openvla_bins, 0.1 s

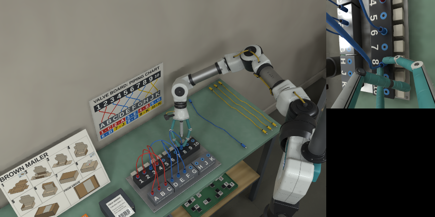R 90 180 1841, 4 93 37, -4 -37 93, 38, tips 0 54 154, 10 6 201, -11 5 201. Base. Camera 1565, -2 -67 -74

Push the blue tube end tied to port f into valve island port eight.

128 128 128 128 128 128 58 128 128 128 127 128 127 130 129 127 128 128 128
